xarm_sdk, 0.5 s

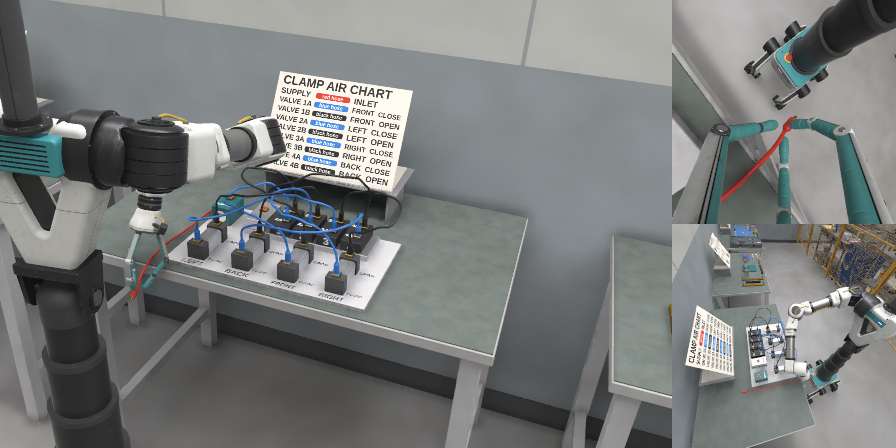R 382 49 808, -34 8 -94, -33 92 20, 22, tips 0 -17 200, 15 8 200, -15 9 200. Base. Camera -938 -674 1803, 86 14 -48, 19 -98 5
arm.set_servo_cartesian([382.0, 49.0, 808.4, 168.1, -16.5, -156.6])
arm.set_gripper_position(105)
arm.move_thumb(0.0, -17.0, 199.7)
arm.move_index(15.1, 8.3, 199.8)
arm.move_middle(-15.1, 8.7, 199.6)
base.move(0.0, 0.0, 0.0)

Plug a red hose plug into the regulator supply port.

arm.set_servo_cartesian([382.2, 48.9, 808.4, 168.1, -16.5, -156.6])
arm.set_gripper_position(0)
arm.move_thumb(0.0, -6.9, 199.6)
arm.move_index(5.6, 2.8, 199.8)
arm.move_middle(-6.2, 4.0, 199.6)
